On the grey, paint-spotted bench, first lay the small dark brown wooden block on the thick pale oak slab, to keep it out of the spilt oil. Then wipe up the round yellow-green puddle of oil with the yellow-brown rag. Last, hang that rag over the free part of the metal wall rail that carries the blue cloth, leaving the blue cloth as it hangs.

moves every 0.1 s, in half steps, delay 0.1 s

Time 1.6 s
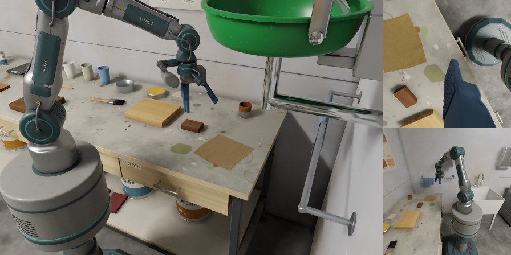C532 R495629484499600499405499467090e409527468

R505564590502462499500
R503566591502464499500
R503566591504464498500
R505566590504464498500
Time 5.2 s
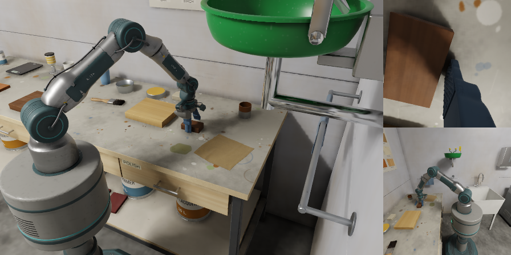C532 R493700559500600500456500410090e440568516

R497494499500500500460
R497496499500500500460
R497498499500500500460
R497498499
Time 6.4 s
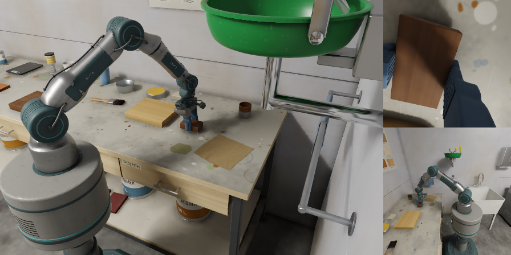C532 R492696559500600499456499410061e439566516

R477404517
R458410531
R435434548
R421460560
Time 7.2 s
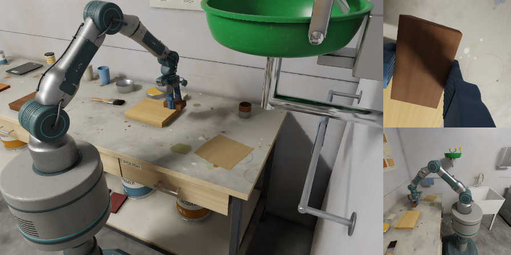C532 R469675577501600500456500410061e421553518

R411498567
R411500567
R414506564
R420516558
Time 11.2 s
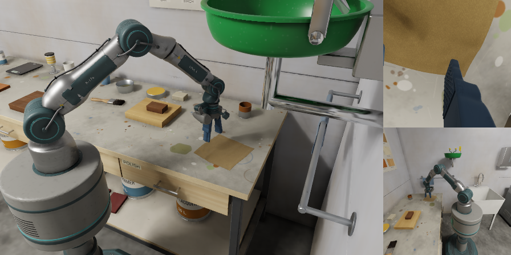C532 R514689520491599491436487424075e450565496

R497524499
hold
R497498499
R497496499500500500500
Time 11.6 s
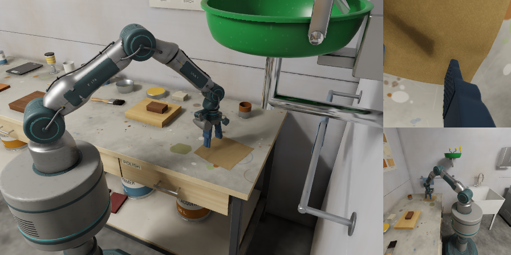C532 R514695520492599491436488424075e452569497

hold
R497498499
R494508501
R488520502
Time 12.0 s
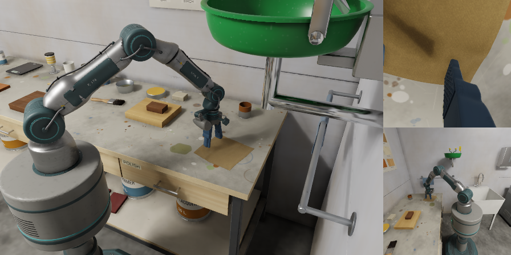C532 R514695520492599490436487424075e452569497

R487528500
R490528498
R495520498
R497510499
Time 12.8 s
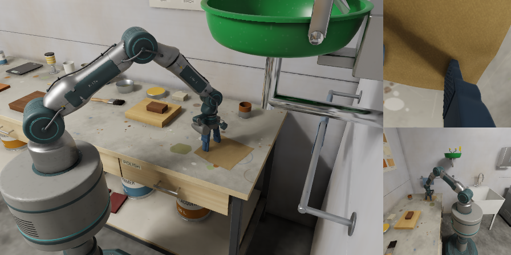C532 R513700520492599491436488424075e454572498

R497504499
hold
hold
R492506497498498501500
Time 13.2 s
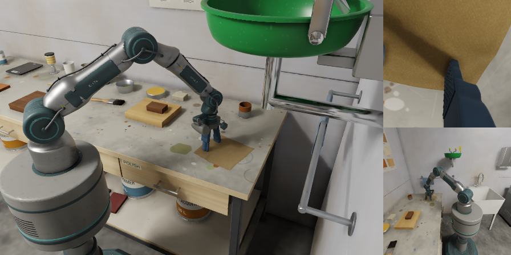C532 R513700520492599490436487424075e454572498

R482506496498492501500
R465506494498484501500
R447504489497478504500
R435504489497474504500
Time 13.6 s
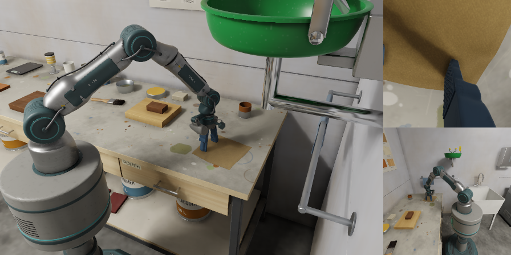C532 R509700519493599489442487420075e452570498

R429502490498472501500
R425502487498472501500
R425502478497472504500
R431500473497474504500
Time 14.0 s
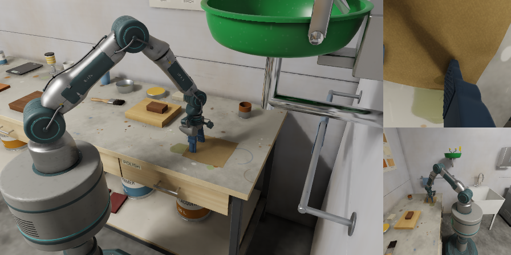C532 R496700517495599488458487410075e447563499

R445500473498480501500
R459500483498486501500
R473502505499496503500
R480504526499502503500
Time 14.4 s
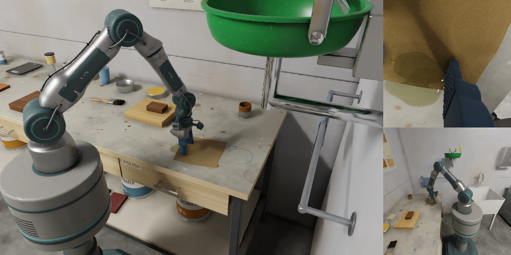C532 R487700514496599488469487406075e443557498

R483506541498506501500
R480508544498506501500
R478510536496506502500
R474510520496502502500
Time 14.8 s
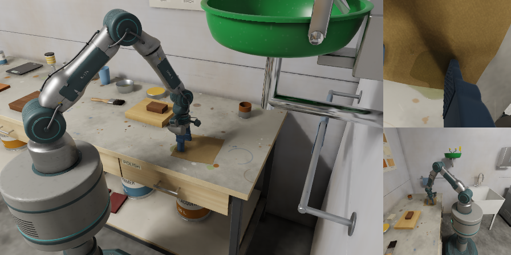C532 R484700521496599488465487407075e441558502

R469508501498496501500
R462508479497490504500
R456506464497486504500
R456504455497484504500
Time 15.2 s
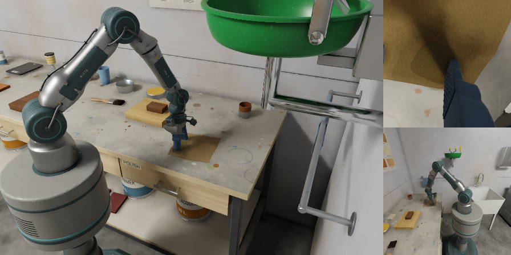C532 R479700521496599488469487406076e439556503

R458502459498486501500
R465500471498490501500
R469502492
R473502512496502502500
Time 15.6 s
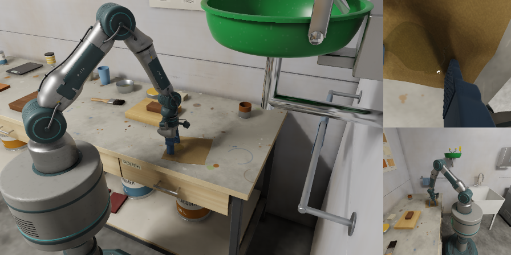C532 R472700515497599488477487404075e436553500

R474504532496508502500
R477508546498510501500
R479510550498510501500
R479510542496508502500
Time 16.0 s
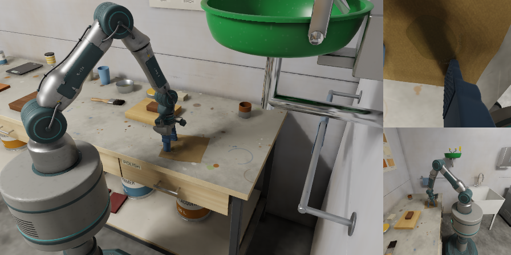C532 R468700522497599488471487405075e434553504

R476510528
R471510509
R464508487497496504500
R458506472497492504500
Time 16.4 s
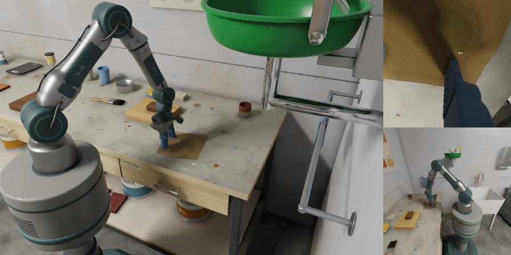C532 R465700526497599488469487406075e432553507

R456504460496488502500
R457502462496488502500
R462502475
R468502494
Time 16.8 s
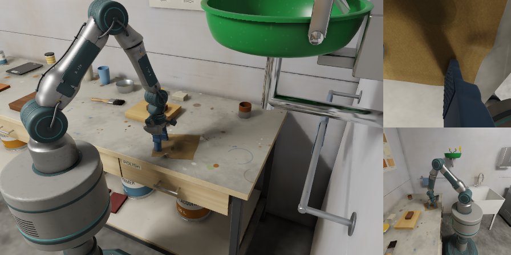C532 R457700520497599487475487404076e429550505

R472502515498504501500
R475504534498510501500
R479506550498512501500
R481508553496514502500
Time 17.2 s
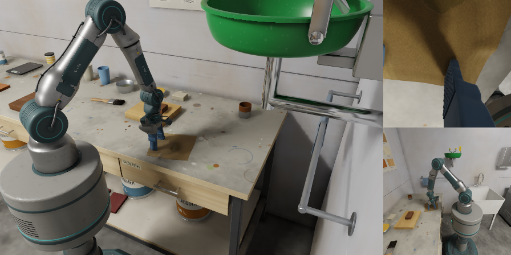C532 R453700524497599488471487405075e427549507

R480510549496512502500
R477510534496508502500
R473510514
R468508494497498504500
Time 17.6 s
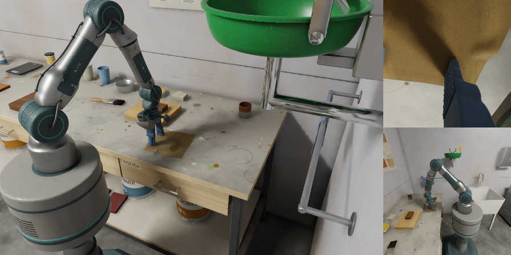C532 R450701533496599488464487408075e424551512

R461506478497492504500
R455504467496490502500
R456502464498490501500
R460502476
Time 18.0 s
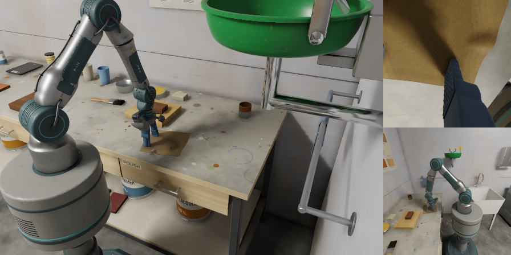C532 R443701530496599488468487406076e421549512

R469502501496500502500
R475504522496506502500
R478506536498508501500
R482508534498508501500
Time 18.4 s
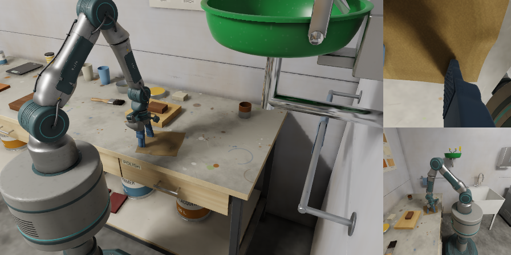C532 R438701531496599488467487406075e419548513

hold
hold
hold
R496506502499500503492
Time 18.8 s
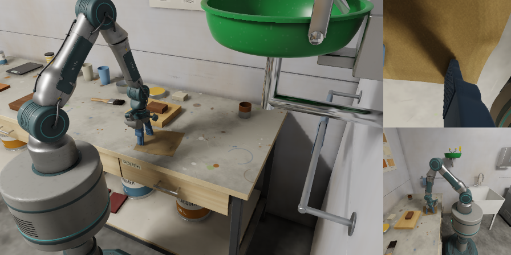C532 R437701534496599488464487407075e417548515

R496504502501500502500
R496502502503498501484
hold
R495504494500500500488
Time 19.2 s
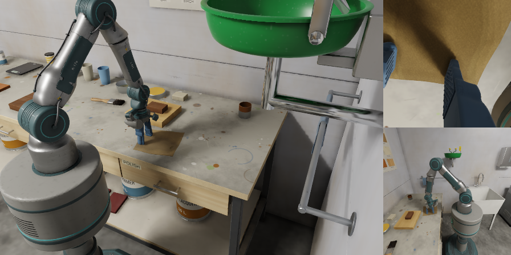C532 R437700535496599491465490407060e417548515

hold
R495502494496500502491
hold
R495502496493500504492
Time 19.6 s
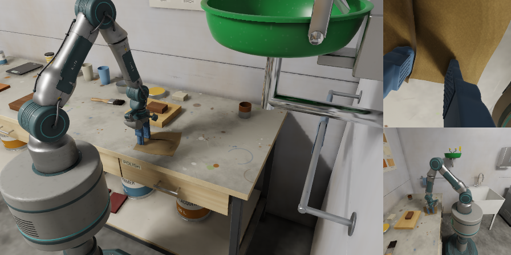C532 R437700535496600491465491407044e417547514

R495502496488500507500
R498502496485500506493
R498504496481500508500
R495504496480500508495
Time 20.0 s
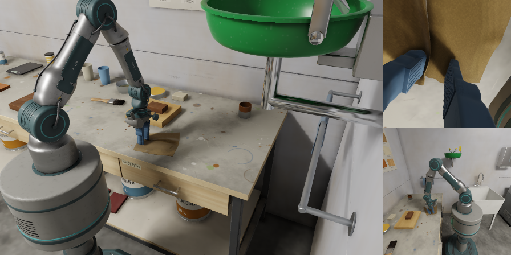C532 R437700535494599485465484408029e417549516

R497506495476500510500
R497504495473500509493
R496504493473500509500
R495500496476500510493
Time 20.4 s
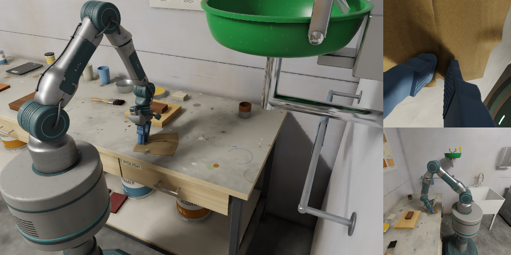C532 R437700535488595470466468412016e419553521

R495502496478500509500
R499500498481498508492
R499500498487498505500
hold
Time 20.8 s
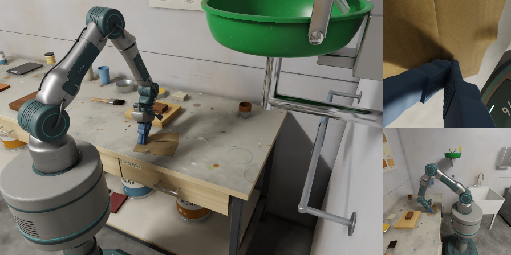C532 R436700534483589457469453417000e420559526

hold
hold
hold
R499488498512500493500
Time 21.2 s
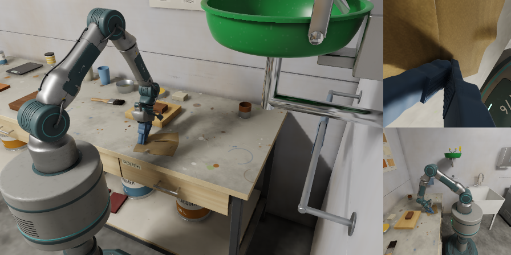C532 R436700534482588455470452418000e421561527

R500480496524498490520
R502476490534492487500
R504480486534486487540
R509486482533480489540
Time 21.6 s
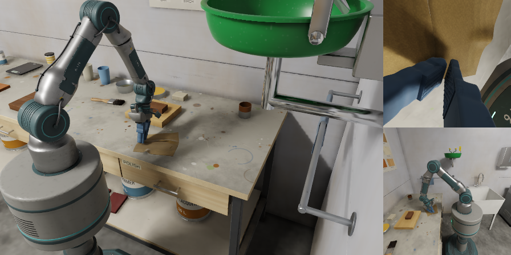C532 R437697533490595470470469410014e418553521

R511492478529476491540
R512498476522474495500
R509504479514476497500
R506510486506482499500
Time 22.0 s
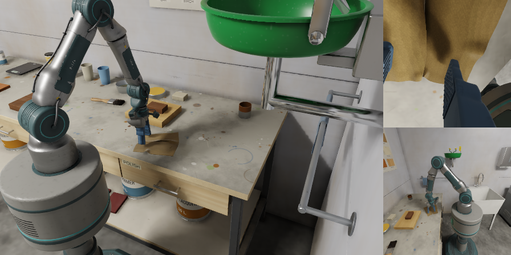C532 R439697529498599487485487402067e416545511

R503510489502488499500
R502506495
hold
hold
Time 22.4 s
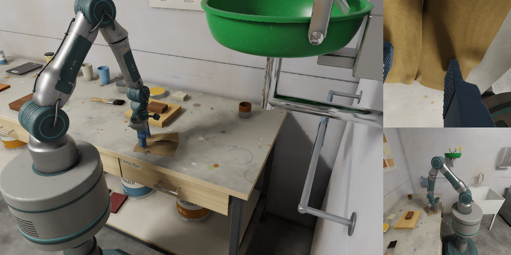C532 R440699527499599489492489401067e418545510

hold
R497502499
R497510499
R499514498498500501500
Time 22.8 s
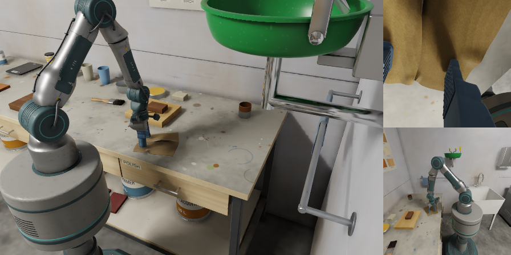C532 R440699527499599489492489401067e418546511

R500510500
R499506498
hold
R499504498497500499500
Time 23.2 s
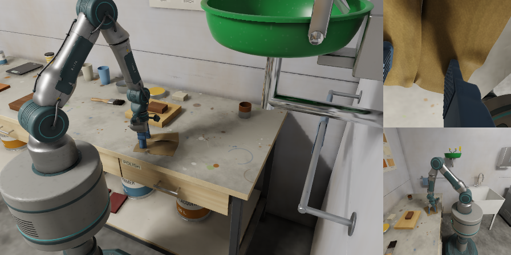C532 R440701527499599490492490401067e419547512

hold
hold
hold
R499502498498500501496
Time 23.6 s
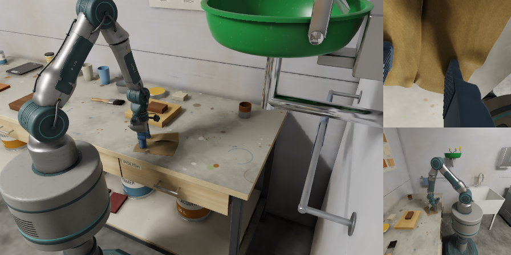C532 R440701527499599490492489401067e419547512

hold
R499504498500500500492
hold
R495502496500502500495
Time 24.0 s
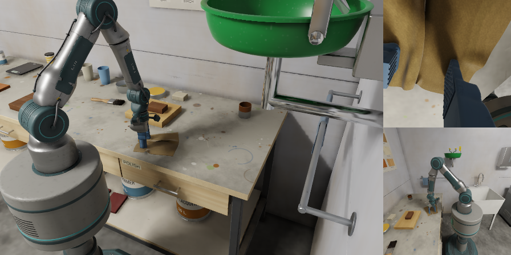C532 R440701528499600491493491401059e419547511

hold
R497502495497500499495
hold
R495504496498500501494
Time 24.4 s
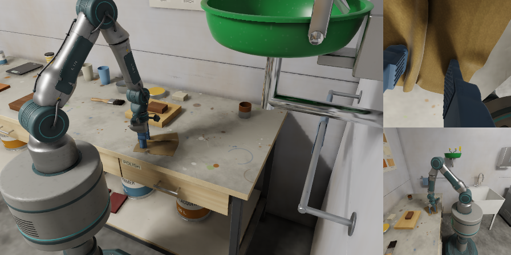C532 R440700528500600492492492401051e419546511

hold
R497504495496500500494
R496502497494500501500
R495502496494500501495
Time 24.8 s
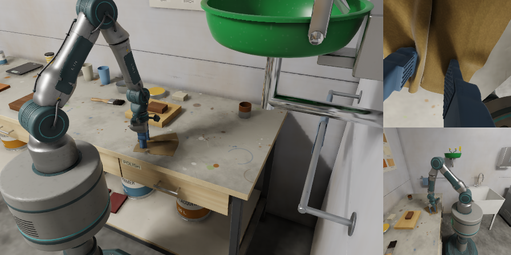C532 R440701528500600491492491401040e419547511

R497504495494500501500
R497504495491500500495
R496504497489500501500
R496504497488500502496
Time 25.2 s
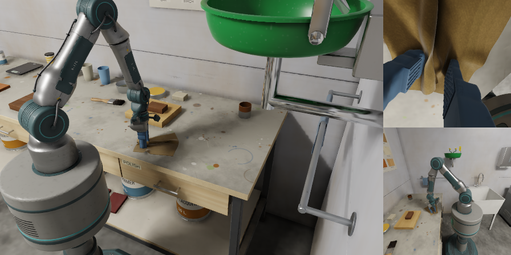C532 R440700528499599487492487401030e419547512

R497504495486500503500
R497504495485500501496
R497506495482500500500
R495504496479500502497
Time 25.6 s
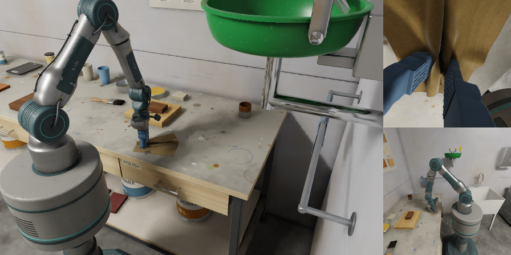C532 R440700528499598479492479402022e419549515

R495506496476500501500
R497504495474500502497
R497506495470500502500
R497504495472500503497
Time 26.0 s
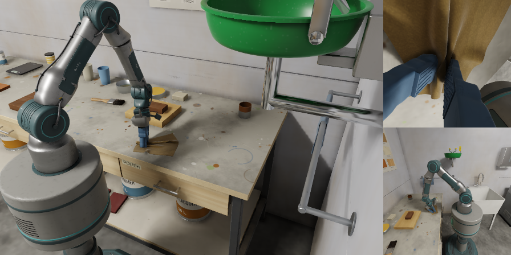C532 R440700528497593465492465407014e418553520

R497504495479500502500
R497502495489500501490
R497504495494500501500
hold
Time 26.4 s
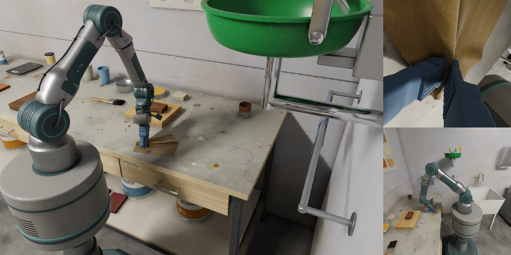C532 R440700528496589454493454412003e419557525

hold
R497504495
hold
R497502495
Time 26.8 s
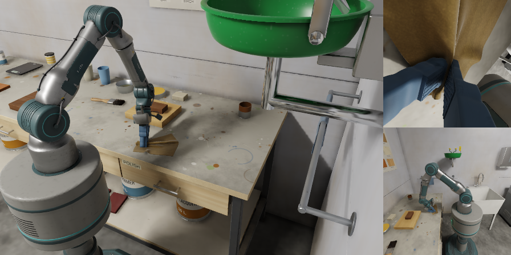C532 R440700528496588453493453412003e419558525

hold
hold
R498502496
hold
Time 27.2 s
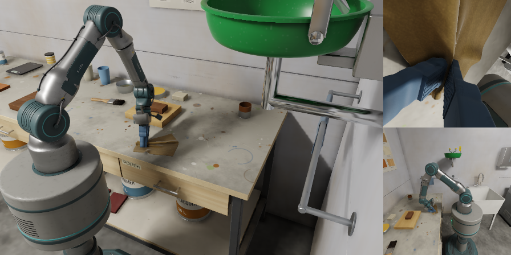C532 R440700528496588453493453412003e419558525

hold
R499484498506502499500
R497466499512502498500
R497434499520504496500
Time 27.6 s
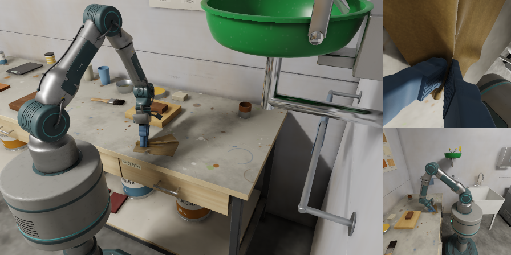C532 R440699528496589455492455411003e418557525

R498408501528506497500
R504388503532508497500
R509384500531508495500
R517384493529508496500
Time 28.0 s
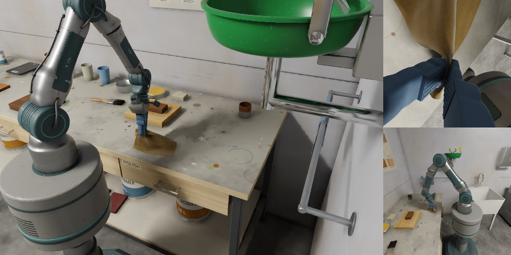C532 R441680528498596474488474404003e411540508

R527386486527510495500
R539390475522510495500
R549396468520508494500
R559406458513508495500
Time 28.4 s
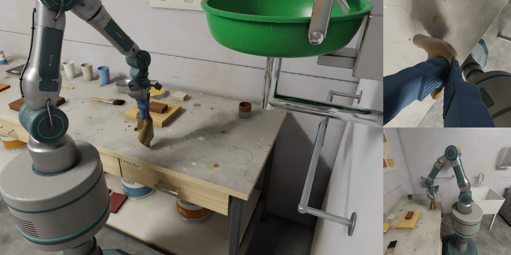C532 R447657525500600492481492402003e399527486

R567416451509510495500
R576426447503510494500
R582434441501508493500
R585440437497508495500
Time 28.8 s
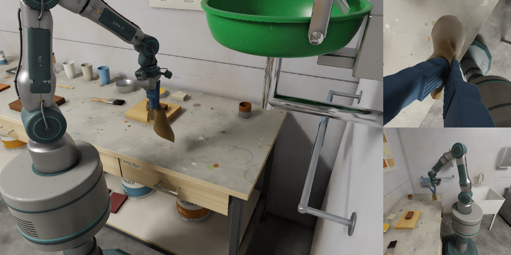C532 R461641515503600499475500403003e393524474

R585442435497508495500
R586444436496508493500
R585446435496508493500
R585448435494508492500
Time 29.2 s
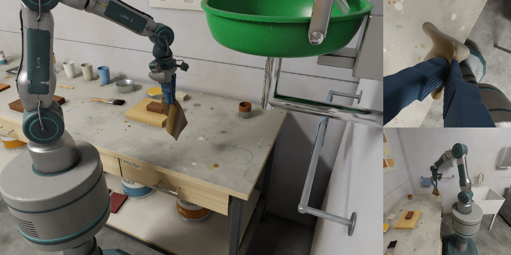C532 R479629502507600498469500405003e395524471

R585450435493508490500
R586450436493508488500
R586454436493506486500
R586456436491506482500
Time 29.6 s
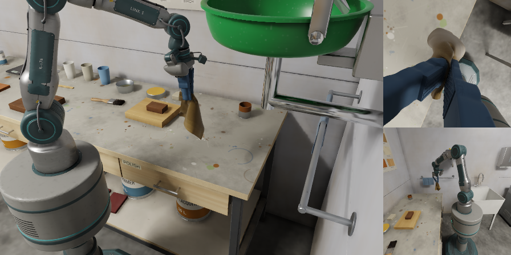C532 R497619489513599494464499407003e401525469

R588460436491506478500
R588462436489506474500
R585464435489506474500
R586466436487506471500
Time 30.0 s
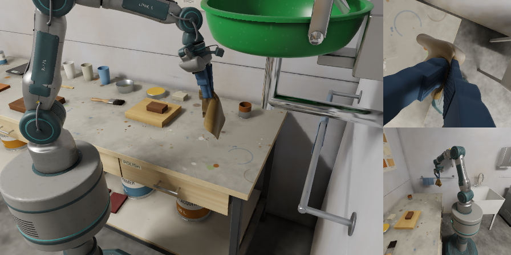C532 R515611476526596487460498408003e407527468

R586468436486506469500
R585468437483504468500
R586468436485504467500
R586468436485504467500
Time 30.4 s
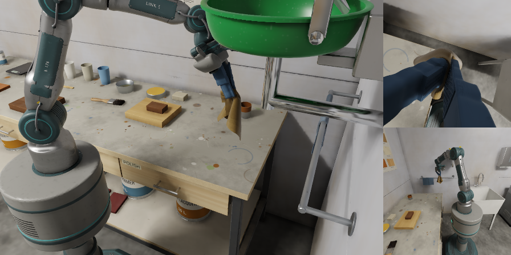C532 R533605463543587477457498410003e412529467

R586470436485506467500
R587470438485506467500
R586470439485504467500
R582468441485504467500
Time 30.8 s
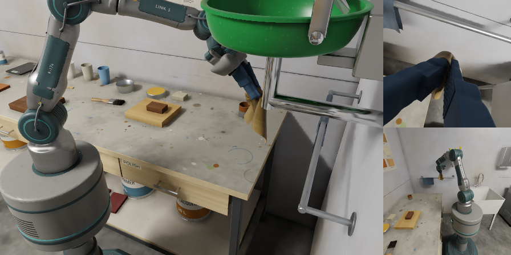C532 R551599450559574468453499412003e418531465

R577470444486504469500
R561476457489504474500
R543482470491502482500
R520490487494500489500
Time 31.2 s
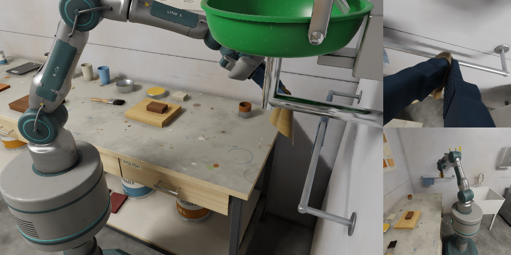C532 R565594439570559460451500413003e426535463

hold
R497498499
hold
hold
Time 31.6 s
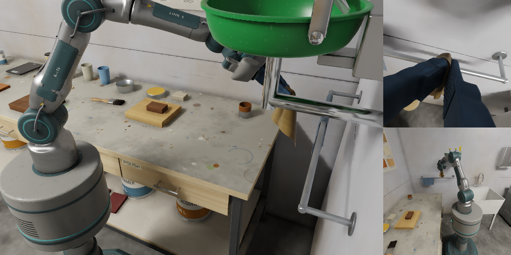C532 R567593438572556459451500413003e427536463

hold
hold
hold
hold
